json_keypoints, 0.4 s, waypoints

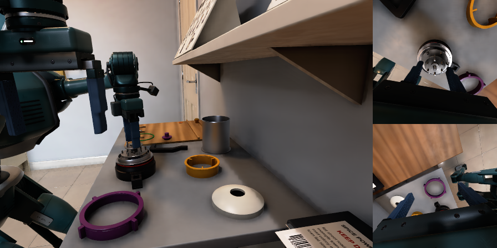R 331 -394 219, 0 0 -100, -98 21 0, 110. L 398 -114 99, 0 -1 -100, 36 -93 1, 58. Base. Camera 466 -706 286, 14 96 -25, 99 -16 -4
{"right": {"points": [331.4, -394.5, 339.2, 394.8, -407.8, 219.1, 267.7, -380.9, 219.3]}, "left": {"points": [397.3, -113.1, 219.2, 411.9, -150.6, 99.5, 383.9, -77.3, 98.8]}, "base": [0.0, 0.0, 0.000]}

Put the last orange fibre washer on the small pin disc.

{"right": {"points": [331.2, -394.5, 339.2, 394.6, -407.8, 219.2, 267.5, -380.9, 219.3]}, "left": {"points": [410.9, -77.6, 244.8, 435.2, -109.8, 125.2, 388.4, -46.8, 124.4]}, "base": [-0.3, 0.2, 0.000]}
